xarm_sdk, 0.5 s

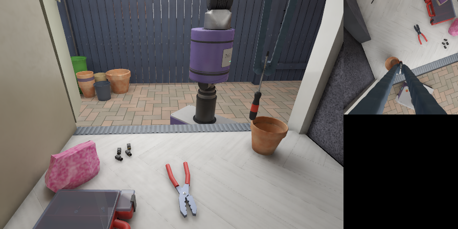R 535 -491 866, -1 -1 -100, -95 -31 1, 5. Camera 758 -1225 1043, -60 64 -47, 73 68 0
arm.set_servo_cartesian([535.5, -491.3, 866.0, 179.2, -0.5, -71.8])
arm.set_gripper_position(22)

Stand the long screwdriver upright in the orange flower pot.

arm.set_servo_cartesian([595.5, -461.3, 875.9, 180.1, -0.4, -65.0])
arm.set_gripper_position(27)
